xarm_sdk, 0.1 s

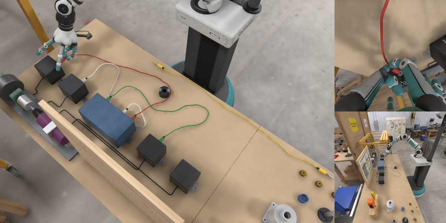R 657 -363 44, 37 0 -93, 93 -1 37, 158, tips 0 28 100, 9 -2 145, 69 96 129, -69 95 130, -9 -1 145. Base. Camera 1000 504 1008, -38 -29 -88, -63 78 1
arm.set_servo_cartesian([656.6, -363.1, 44.0, 158.0, -0.1, 89.2])
arm.set_gripper_position(850)
arm.move_thumb(0.0, 27.7, 99.7)
arm.move_index(8.6, -2.3, 144.8)
arm.move_middle(69.3, 95.5, 129.1)
arm.move_ring(-68.8, 94.9, 129.6)
arm.move_little(-8.9, -1.5, 144.8)
base.move(0.0, 0.0, 0.0)

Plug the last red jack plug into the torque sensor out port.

arm.set_servo_cartesian([662.7, -363.4, 46.4, 158.0, -0.1, 89.7])
arm.move_thumb(0.0, 27.7, 99.9)
arm.move_index(-0.8, 0.8, 139.1)
arm.move_middle(68.7, 94.8, 129.7)
arm.move_ring(-68.9, 94.1, 129.4)
arm.move_little(1.6, 0.3, 138.4)
base.move(0.1, 0.0, 0.0)
